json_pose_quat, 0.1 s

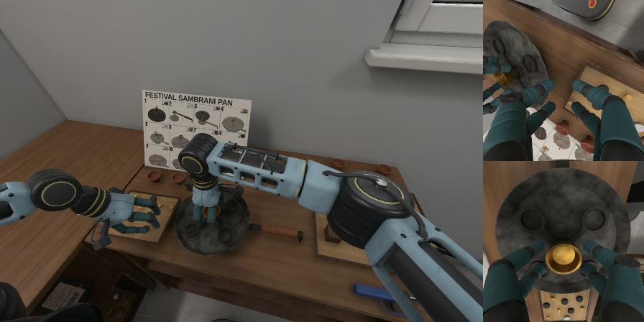R 393 162 97, -1 0 -100, -100 -5 1, 53, tips 18 -35 131, 19 35 131, -19 34 131, -19 -34 131. L 324 314 106, 26 -38 -89, -31 84 -45, 23, tips 19 19 131, 19 -20 131, -19 -19 131, -19 20 131. Base. Head 12 45. Camera 132 20 585, 69 15 -71, 21 -98 0
{"right": {"position": [0.393, 0.162, 0.097], "rotation": [0.001, 0.723, -0.691, -0.003], "gripper": 0.053, "thumb": [0.018, -0.035, 0.131], "index": [0.019, 0.035, 0.131], "middle": [-0.019, 0.034, 0.131], "ring": [-0.019, -0.034, 0.131]}, "left": {"position": [0.324, 0.314, 0.106], "rotation": [0.096, -0.184, 0.954, -0.216], "gripper": 0.023, "thumb": [0.019, 0.019, 0.131], "index": [0.019, -0.020, 0.131], "middle": [-0.019, -0.019, 0.131], "ring": [-0.019, 0.020, 0.131]}, "base": [0.000, 0.000, 0.000], "head": [0.210, 0.784]}

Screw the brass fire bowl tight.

{"right": {"position": [0.393, 0.162, 0.098], "rotation": [-0.001, 0.897, -0.442, 0.000]}, "left": {"middle": [-0.019, -0.020, 0.131]}}
